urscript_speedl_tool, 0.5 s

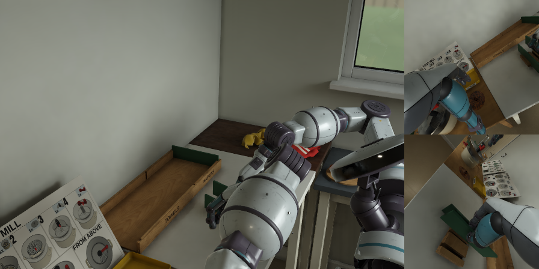R 160 863 1404, -25 94 24, -69 0 -73, 2, tips 21 46 152, 29 69 154, 6 69 155. L 111 714 1002, 1 100 0, 90 -1 -43, 119, tips 21 14 152, 30 -130 154, 6 -130 154. Base. Camera 1803, 1 41 91, 100 -1 0

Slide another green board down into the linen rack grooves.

speedl(in_tool([-0.167, -0.017, 0.007, -0.07, 0.00, -0.17]), a=5) # right
rq_move(255) # right
set_thumb([0.000, 0.000, 0.000]) # right
set_index([0.000, 0.000, 0.000]) # right
set_middle([0.000, 0.000, 0.000]) # right
speedl(in_tool([0.000, 0.000, 0.000, 0.00, 0.00, 0.00]), a=5) # left
rq_move(0) # left
set_thumb([0.000, 0.000, 0.000]) # left
set_index([0.000, 0.000, 0.000]) # left
set_middle([0.000, 0.000, 0.000]) # left
set_base([0.000, 0.000, 0.000])
